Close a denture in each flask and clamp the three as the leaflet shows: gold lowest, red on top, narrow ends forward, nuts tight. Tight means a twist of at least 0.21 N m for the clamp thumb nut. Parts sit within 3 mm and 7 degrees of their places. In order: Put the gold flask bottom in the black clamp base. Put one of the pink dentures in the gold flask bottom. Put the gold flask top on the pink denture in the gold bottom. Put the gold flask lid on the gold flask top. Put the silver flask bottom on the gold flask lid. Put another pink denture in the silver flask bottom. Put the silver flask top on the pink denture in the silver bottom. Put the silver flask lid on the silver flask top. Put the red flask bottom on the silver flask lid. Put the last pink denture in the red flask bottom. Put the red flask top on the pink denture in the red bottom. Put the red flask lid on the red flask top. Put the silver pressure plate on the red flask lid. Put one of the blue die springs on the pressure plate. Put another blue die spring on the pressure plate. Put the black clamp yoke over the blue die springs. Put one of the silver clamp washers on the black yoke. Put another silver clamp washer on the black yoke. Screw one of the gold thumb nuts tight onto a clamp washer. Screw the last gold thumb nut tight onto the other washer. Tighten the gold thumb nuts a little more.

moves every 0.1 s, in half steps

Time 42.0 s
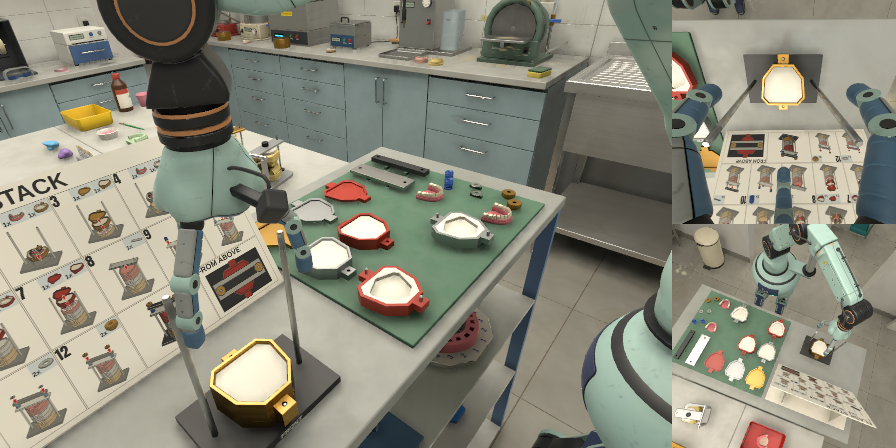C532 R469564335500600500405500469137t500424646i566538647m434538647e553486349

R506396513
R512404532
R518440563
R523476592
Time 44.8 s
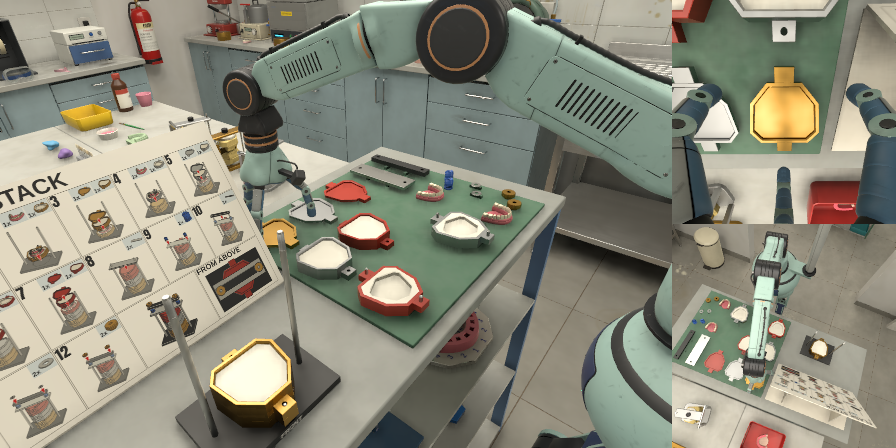C532 R462603427500600500405500469137t500424647i566538647m434538647e537518390

hold
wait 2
R500500500t500507501i494497501
hold
Rt500507501i495497501
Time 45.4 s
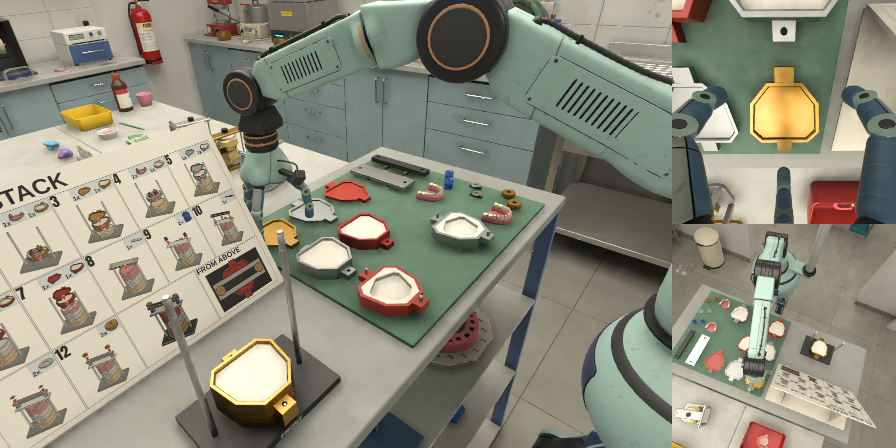C532 R462603427500600500405500469129t500430647i562536648m434538647e537518390

Rt500506500i495497500
Rt500505500i496497500
Rt500505500i496497500
Rt500505500i496497500
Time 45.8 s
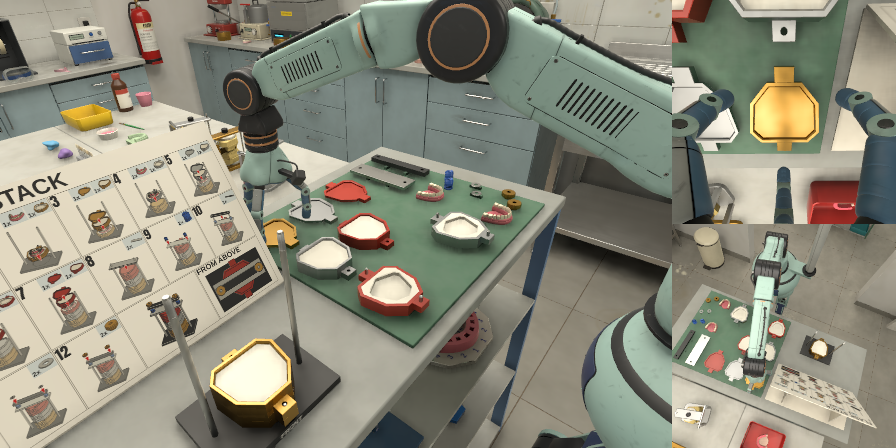C532 R462603427500600500405500469122t500436647i557533648m434538647e537518390

Rt500505499i496498499
Rt500505499i496498499
Rt500505499i497499499
hold
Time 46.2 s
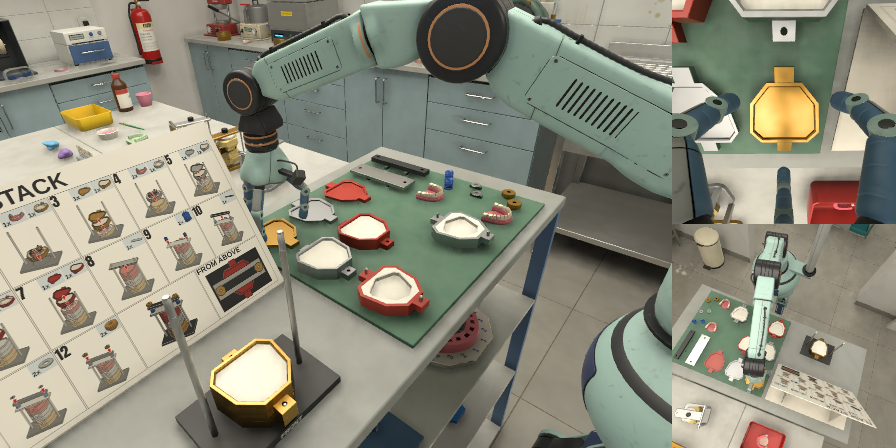C532 R462603427500600500405500469114t500442647i553530647m434538647e537518390

hold
R500514500t500499500
R500528502
R500532502
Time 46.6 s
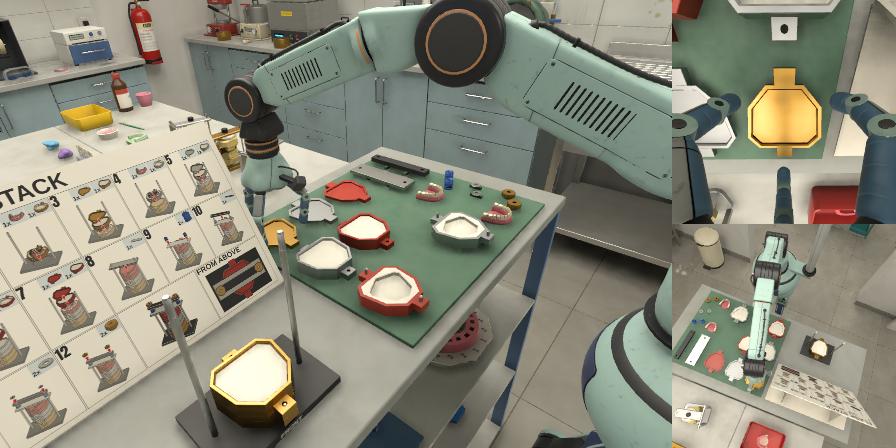C532 R462607427500600500405500469113t500443646i552530647m434538647e536519390

R500530500
R500524500
R502516500
hold
